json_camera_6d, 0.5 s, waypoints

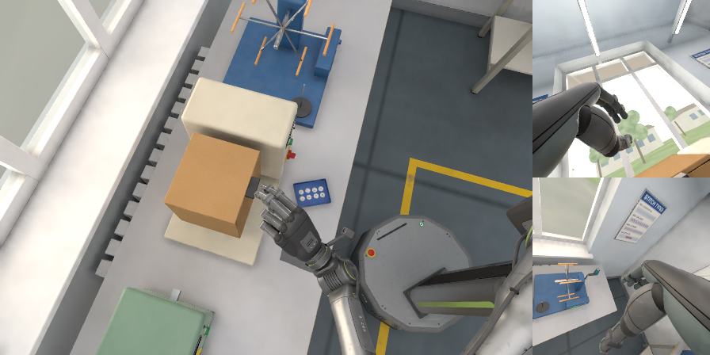R 424 -635 524, 0 35 94, -46 -83 31, 114, tips 18 -13 147, 25 124 148, 5 125 149, -15 125 145, -33 123 122. L -1 46 781, -72 -53 44, 18 47 86, 30, tips 18 -32 148, 28 -79 150, 7 -80 149, -12 -48 79, -25 -46 71. Camera 1148, 1 -35 -94
{"right": {"position": [0.424, -0.635, 0.524], "rotation": [-0.885, 0.435, -0.164, -0.465, -0.830, 0.309], "gripper": 0.114, "thumb": [0.018, -0.013, 0.147], "index": [0.025, 0.124, 0.148], "middle": [0.005, 0.125, 0.149], "ring": [-0.015, 0.125, 0.145], "little": [-0.033, 0.123, 0.122]}, "left": {"position": [-0.001, 0.046, 0.781], "rotation": [0.666, -0.706, 0.241, 0.185, 0.469, 0.863], "gripper": 0.030, "thumb": [0.018, -0.032, 0.148], "index": [0.028, -0.079, 0.150], "middle": [0.007, -0.080, 0.149], "ring": [-0.012, -0.048, 0.079], "little": [-0.025, -0.046, 0.071]}}

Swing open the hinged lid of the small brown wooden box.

{"right": {"position": [0.423, -0.634, 0.524], "rotation": [-0.885, 0.435, -0.165, -0.465, -0.831, 0.306], "gripper": 0.114, "thumb": [0.018, -0.013, 0.147], "index": [0.025, 0.124, 0.148], "middle": [0.005, 0.125, 0.149], "ring": [-0.015, 0.125, 0.145], "little": [-0.033, 0.123, 0.122]}, "left": {"position": [0.008, 0.039, 0.902], "rotation": [0.292, -0.897, 0.331, 0.025, 0.353, 0.935], "gripper": 0.030, "thumb": [0.018, -0.031, 0.148], "index": [0.028, -0.079, 0.150], "middle": [0.007, -0.080, 0.149], "ring": [-0.012, -0.048, 0.079], "little": [-0.025, -0.046, 0.071]}}
